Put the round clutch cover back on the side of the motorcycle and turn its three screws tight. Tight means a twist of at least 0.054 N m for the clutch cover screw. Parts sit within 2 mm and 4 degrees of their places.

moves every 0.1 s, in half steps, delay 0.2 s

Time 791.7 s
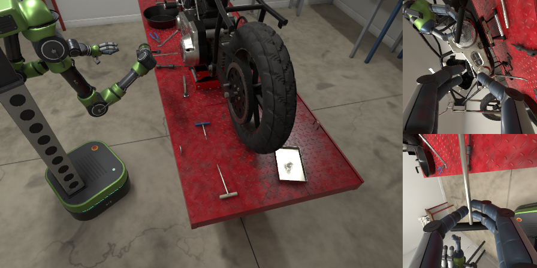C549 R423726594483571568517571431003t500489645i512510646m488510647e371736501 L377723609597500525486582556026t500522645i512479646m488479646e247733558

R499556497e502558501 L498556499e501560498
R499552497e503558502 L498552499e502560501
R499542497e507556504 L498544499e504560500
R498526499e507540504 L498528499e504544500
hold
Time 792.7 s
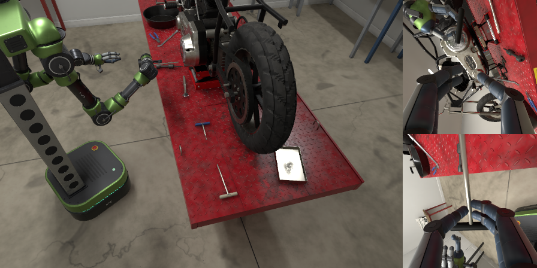C549 R423741594483571568517571431003t500489645i512510646m488509647e372753501 L377737608597500525486582556026t500522645i512479646m488479646e248750558

R496530503484500496500
R495534504481502494500
R496544507476502494500
R495554509470502492500
R495562509465502492500
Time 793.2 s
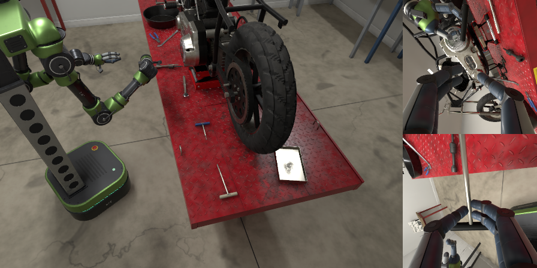C549 R423746595484577562519564426003t500489645i512510646m488509647e372753502 L377737609597500525485582556026t500522645i512479646m488479646e248750558

R494566510462502490500
R496568511462504490500
R496566511462504490500
R498566512462504490500
R502562513463504488500
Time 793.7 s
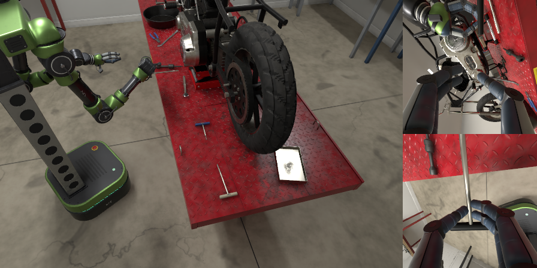C549 R422758596490590543520545413003t500489645i512509646m488509647e372752505 L377737609597500525485582556026t500522645i512479646m488479646e248750558

R503560515462506486500
R503560515463506484500
R507558516464506482500
R515554515466506483500
R533546519475506484500
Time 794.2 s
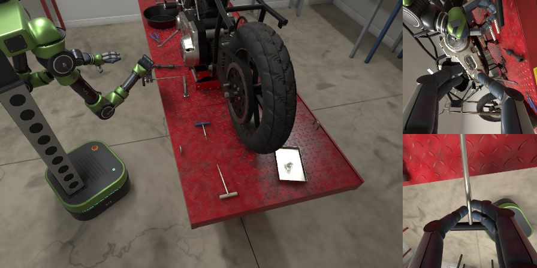C549 R423771599499598520520520404003t500489645i512509646m488509647e373751510 L377737609597500525485582556026t500522645i512479646m488479646e248750558

R556536522483504486500
R575528526490502485500
R586524527494500485500
R588522527496500486500
R588522527498502487500
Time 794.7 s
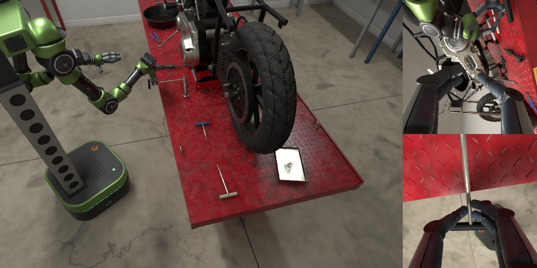C549 R434780603510599505518503402003t500489645i512509646m488509647e378747519 L377737609597500525485582556026t500522645i512479646m488479646e248750558

R589524525500502488500
R588524524501500489500
R581524520503500490500
R571520517503500490500
R555514512
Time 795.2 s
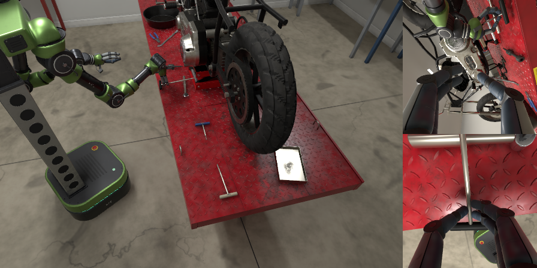C549 R449784608516599504518501402003t500489645i512509646m488509647e385743524 L377737609597500525485582556026t500522645i512479646m488479646e248750558

R543508510
R528504504
hold
hold
hold
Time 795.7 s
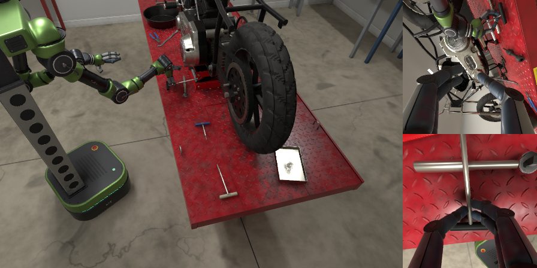C549 R459787610519598505518501402003t500489645i512509646m488509647e391738528 L377737609597500525485582556026t500522645i512479646m488479646e248750558

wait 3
R497496501
hold
hold
R500500500
R500506500
R500510500
R499512502
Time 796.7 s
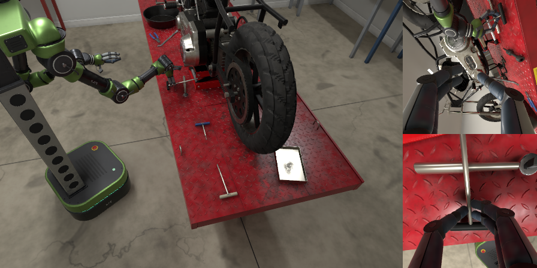C549 R459787611520598505518502402003t500489645i512509646m488509647e392738528 L377737609597500525486582556026t500522645i512479646m488479646e248750558

R499510502
R499508502
hold
hold
hold
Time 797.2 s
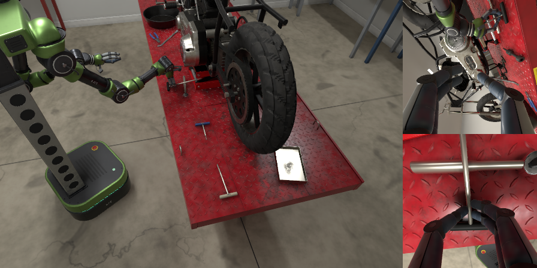C549 R459789611520598505518501402003t500489645i512509646m488509647e392738528 L377737609597500525485582556026t500522645i512479646m488479646e248750558

hold
hold
Rt500506498i500495499m500495498
Rt500501500i500499500m500499500
Rt500499500i500501500m500501500
Rt500497500i500503500m500503500
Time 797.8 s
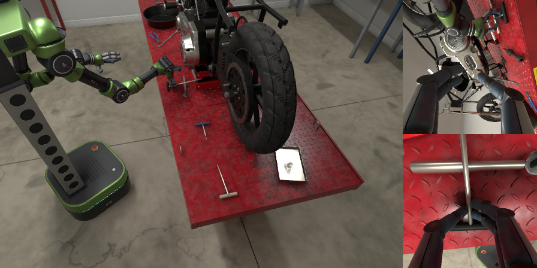C549 R460790611520598505518502402004t500489645i512510646m488509647e392738529 L377737609597500525486582556026t500522645i512479646m488479646e248750558

Rt500496499i500504499m500504499
Rt500492500i500508500m500509500
Rt500492500i500508500m500509500
Ri500507500
Ri500504500
hold
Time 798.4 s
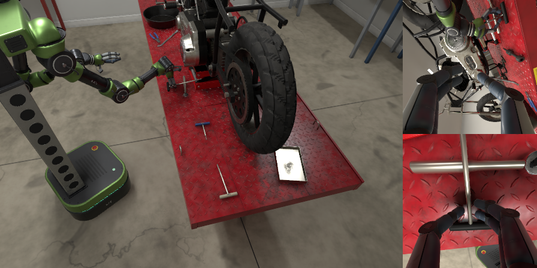C549 R459790611520598505518502402020t500480645i512517646m488518647e392738529 L377737609597500525485582556026t500522645i512479646m488479646e248750558

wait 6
R497488498
R492476498
R486462497
R473454494
R448446487
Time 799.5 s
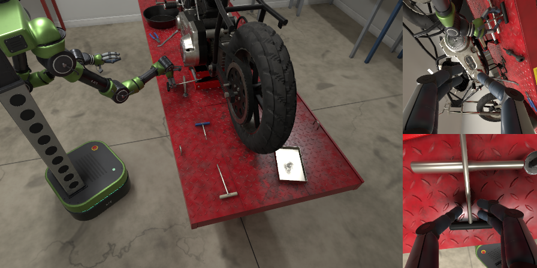C549 R459788611520598505518502402026t500478645i512521646m488521647e391738528 L377737609597500525486582556026t500522645i512479646m488479646e248750558

R419442480
R401436472501498498500
R397428467503498495500
R413416458511494485500
R432406453517490478500
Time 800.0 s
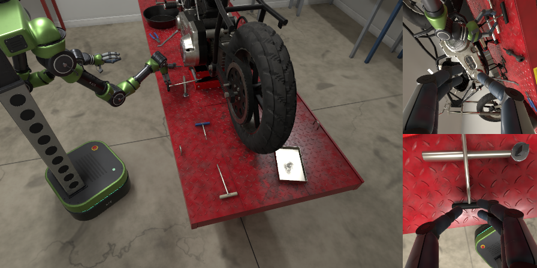C549 R449779609520598506518502402026t500478645i512521646m488521647e385742525 L377737609597500525486582556026t500522645i512479646m488479646e248750558

R450396447524486470500
R460390445526486466500
R466388446527484465500
R468388447527484465500
R468388447527484465500
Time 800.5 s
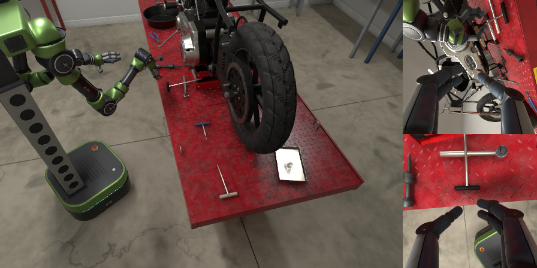C549 R436761601533593518525510404026t500478645i512521646m488521647e374750514 L377737609597500525486582556026t500522645i512479646m488479646e248750558

R468394447527486465500
R475420459519490474500
hold
hold
hold
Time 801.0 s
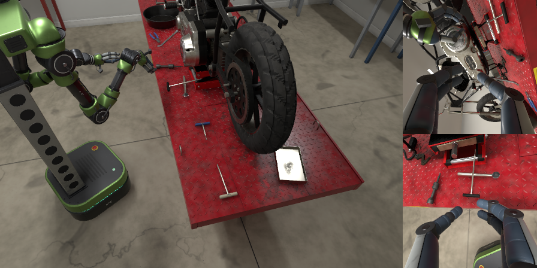C549 R431741592550578537538519409026t500478645i512521646m488521647e366753503 L377737608597500525486582556026t500522645i512479646m488479646e248750558

hold
hold
hold
R498498499
hold
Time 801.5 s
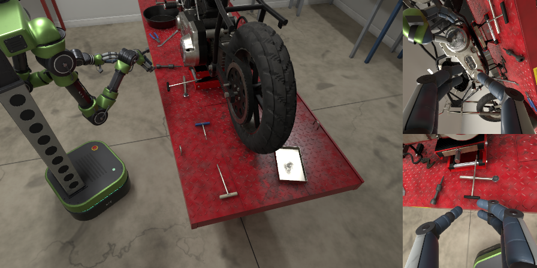C549 R431738590551576539539520410026t500478645i512521646m488521647e365754502 L377737609597500525485582556026t500522645i512479646m488479646e248750558

hold
hold
hold
hold
hold
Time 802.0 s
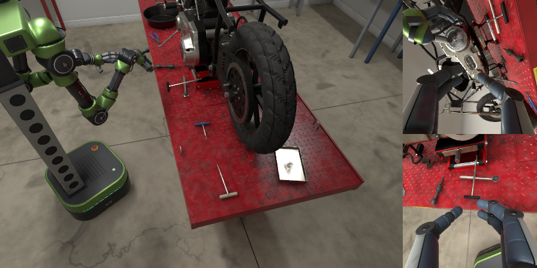C549 R430738591551576539539520410026t500478645i512521646m488521647e365754502 L377737609597500525486582556026t500522645i512479646m488479646e248750558

done
